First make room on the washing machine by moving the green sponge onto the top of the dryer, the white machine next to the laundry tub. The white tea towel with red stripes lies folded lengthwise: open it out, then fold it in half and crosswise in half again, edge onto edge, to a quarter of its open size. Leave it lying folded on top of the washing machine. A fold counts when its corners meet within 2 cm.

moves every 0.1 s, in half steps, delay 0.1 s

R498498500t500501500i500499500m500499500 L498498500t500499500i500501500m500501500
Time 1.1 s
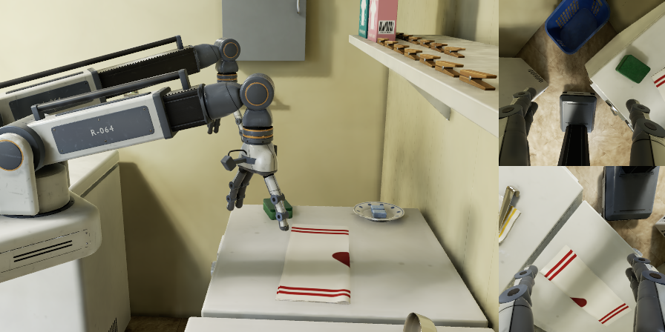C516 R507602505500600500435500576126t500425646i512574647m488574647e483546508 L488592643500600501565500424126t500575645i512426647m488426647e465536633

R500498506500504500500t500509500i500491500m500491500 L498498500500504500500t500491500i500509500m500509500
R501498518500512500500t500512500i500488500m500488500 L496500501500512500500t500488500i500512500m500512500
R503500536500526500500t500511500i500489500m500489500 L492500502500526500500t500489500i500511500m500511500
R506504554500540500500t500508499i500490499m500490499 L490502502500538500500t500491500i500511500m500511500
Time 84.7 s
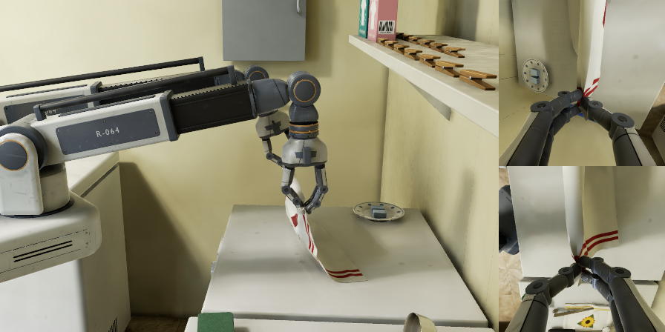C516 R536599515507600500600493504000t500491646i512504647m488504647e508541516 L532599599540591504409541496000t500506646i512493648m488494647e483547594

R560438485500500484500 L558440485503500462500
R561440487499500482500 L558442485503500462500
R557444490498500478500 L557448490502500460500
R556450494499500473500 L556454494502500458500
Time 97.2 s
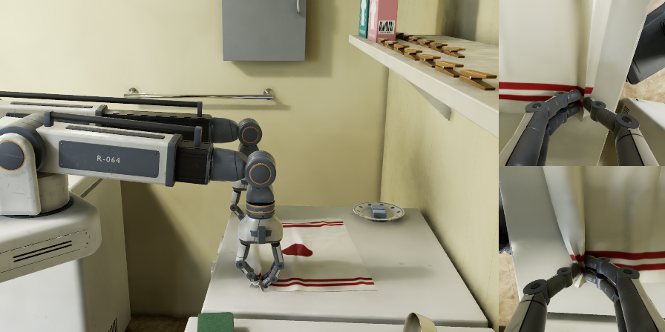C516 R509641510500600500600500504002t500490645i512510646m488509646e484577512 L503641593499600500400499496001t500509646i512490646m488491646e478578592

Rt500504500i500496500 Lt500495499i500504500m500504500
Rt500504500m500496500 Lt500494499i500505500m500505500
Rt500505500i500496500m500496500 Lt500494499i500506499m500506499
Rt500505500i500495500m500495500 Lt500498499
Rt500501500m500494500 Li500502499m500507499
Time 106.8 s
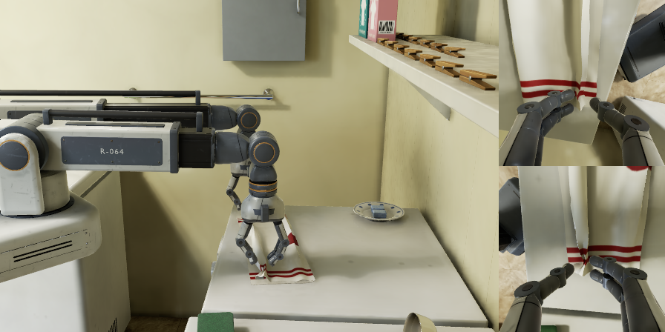C516 R510633519500600500600500508022t500480645i512519646m488519646e485571518 L502633602500600500400500491022t500520646i512481647m488481647e477572599

R499516494 L505512511
R499516494 L506512509
R502516493 L508514506
R506516492 L509516504
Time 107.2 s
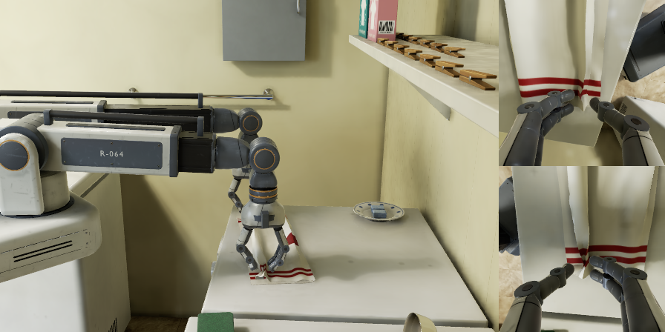C516 R510637518500600500600500508022t500480645i512519646m488519646e486574517 L504636604500600500400500491022t500520646i512481647m488481647e479575601

R508516490 L511516501
R508514490 L510514499
R505510495 L506510499
R500504498t500498500i500502500m500502500 L500504500500500500500t500503500i500497500m500498500
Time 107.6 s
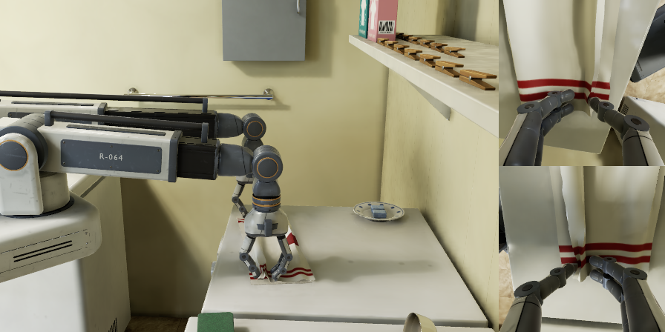C516 R512641516500600500600501509022t500480645i512519646m488519646e487577516 L506640604500600500400500491022t500520646i512481647m488481647e481577601

R496500499t500497500 L496500499m500497500
R494500500t500495500i500504500m500505501 L494500500t500504500i500496500m500495500
R492500500t500494500i500504500m500506501 L492500500t500505500i500496500m500493500
R492500500t500493501i500506501m500508501 L492500500t500506500i500495500m500492501
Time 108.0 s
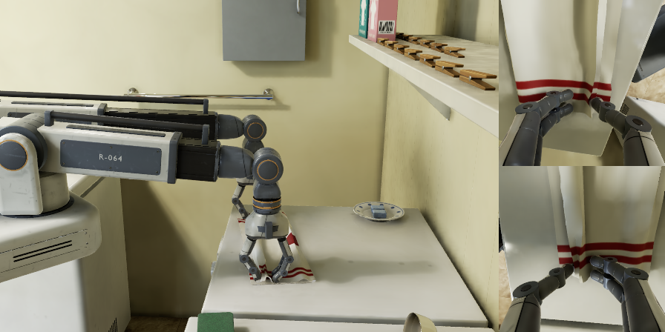C516 R512641515500600500600500509025t500479645i512520646m488520646e487577516 L506640604500600500400500491026t500523645i512479646m488480646e481578601

R493500498t500493501m500508501 L492500500t500507500i500494500m500491501
R493500498t500492501i500505501m500509501 L492500500t500507500i500493500m500491501
R494500500t500493500i500505500m500509501 L492500500t500508500i500492501m500490501
R494500500t500493500i500507500m500510501 L492500500t500508499i500491500m500489500
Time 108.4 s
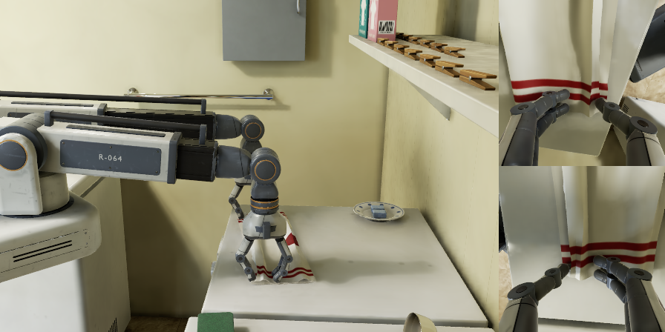C516 R511641515500600500600500509039t500470646i512526647m488527646e486577516 L504640604500600500400500491040t500530645i512472646m488472646e479578601

R494500500t500499500 L492500500t500507500i500492500m500489500
R494500500t500502500i500505500 L494500500t500501500i500493500
L496500499t500500501i500498500m500496501
Lt500495500i500505500m500504501
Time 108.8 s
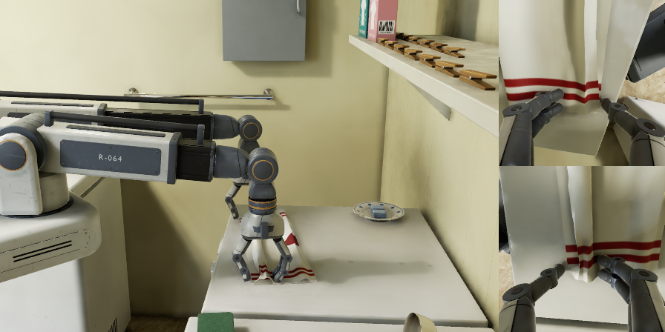C516 R510641515500600500600500509047t500468646i512532647m488533646e485577515 L503640604500600500400500491055t500536645i512464646m488463646e478578601

R498500500 Lt500497500i500503500m500503501
Rm500502501 Lt500499500i500501500m500500501
Ri500499500m500501501 Lt500496500i500502500m500503500
Lt500493499i500505499m500506499
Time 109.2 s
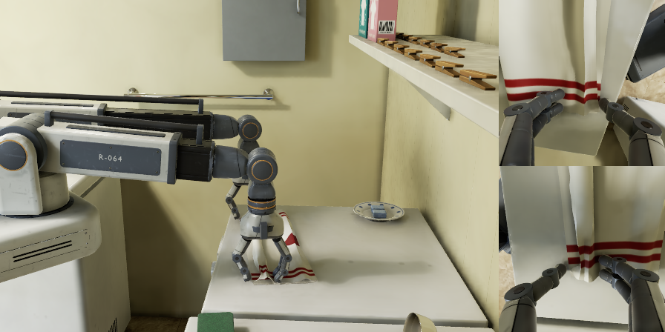C516 R510641515500600500600500509047t500469646i512533647m488533647e485577515 L503640604500600500400500491050t500533645i512467646m488465647e478578601

Ri500498500m500500501
Ri500498500 Lt500495499i500505500m500505500
Rm500499500 Lm500503500
hold
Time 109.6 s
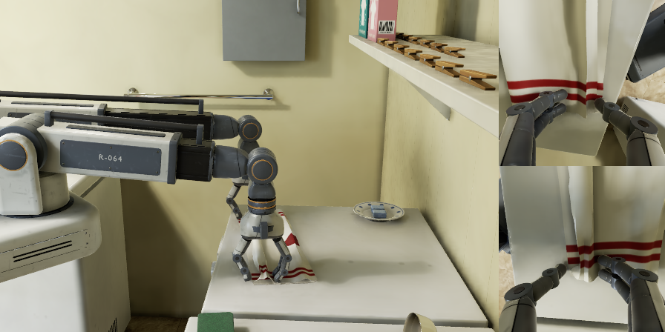C516 R510641515500600500600500509046t500469646i512531647m488532647e485577515 L503640604500600500400500491038t500526644i512472646m488470646e478578601

Rm500499500
R498492500m500498500 L498492500t500500501m500501501
R496484501i500499500 L498486500t500501501
R498476500 L498480500
R498476500t500504500i500497500m500497500 L498478500t500499500i500501500m500502500
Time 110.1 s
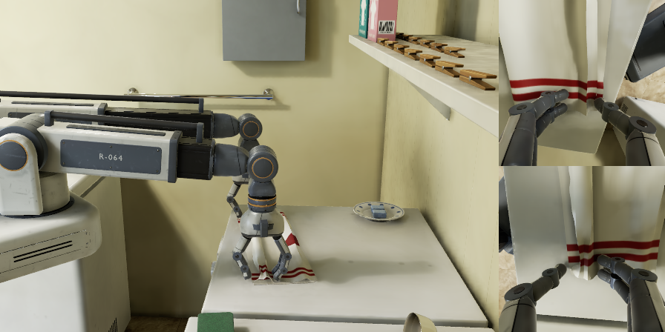C516 R510639515500600500600500509045t500469646i512530647m488531647e485575515 L503638604500600500400500491037t500527645i512473646m488471647e478576601

R500482500501500498500t500505500i500495500m500495500 L498484500500500498500t500495499i500504499m500504499
R504492501501500496500t500505500i500495500m500495500 L500490500t500497500i500504500m500505500
R506498500501500496500t500504500i500495500m500495500 L502494501501500496500t500499500i500500501m500501500
R506500500501500496500t500503499i500498499m500498499 L504496501500500494500t500497500i500502500m500503500
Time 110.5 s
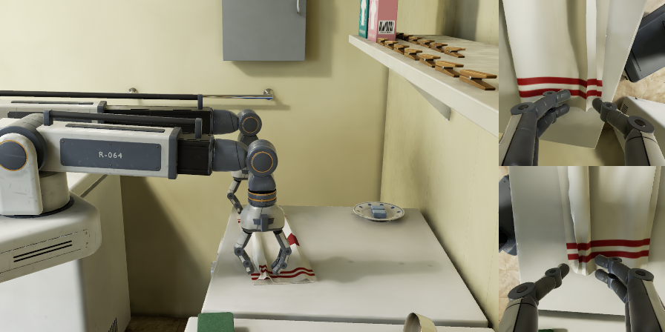C516 R511637515502600500600498509034t500474646i512525647m488526647e484574515 L504636604501600500400501491031t500524645i512476646m488475646e478575601

R508506500499500496500t500506498i500496499m500496499 L504502501t500500501i500500501m500500501
R510512499t500502500i500499500m500499500 L504510501t500497499i500503499m500503499
R511516501t500504500i500497500m500497500 L506516500t500502500i500501500m500501500
R511516501t500504499i500496499m500496499 L508518500
